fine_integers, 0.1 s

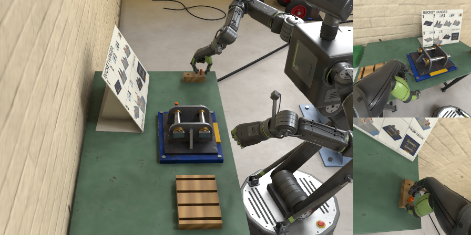R 414 -323 904, -1 0 -100, 83 -55 -1, 28, tips 15 25 124, 24 68 125, 7 69 125, -10 41 66, -22 39 59. L 479 288 1019, -20 -55 -81, -97 25 7, 29, tips 15 -16 124, 15 -77 125, 7 -43 74, -10 -40 66, -21 -39 60. Base. Camera 1106 1419 2072, -25 -75 -61, -96 29 3
41404,-32347,90354,-27613,-14871,91,2829,1528,2510,12435,2394,6812,12542,659,6866,12488,-975,4052,6599,-2168,3922,5914,47880,28801,101940,16050,-20181,4324,2936,1516,-1587,12411,1498,-7723,12545,651,-4322,7374,-978,-3990,6577,-2150,-3881,5950,0,0,0

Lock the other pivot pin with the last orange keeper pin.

41430,-32376,90354,-27614,-14864,78,2649,1535,2758,12434,2393,6565,12541,658,6669,12487,-982,4020,6564,-2152,3924,5925,47886,28807,101941,16042,-20176,4342,2924,1529,-1597,12414,1529,-7753,12542,652,-4323,7385,-983,-3988,6588,-2129,-3882,5954,1,1,3
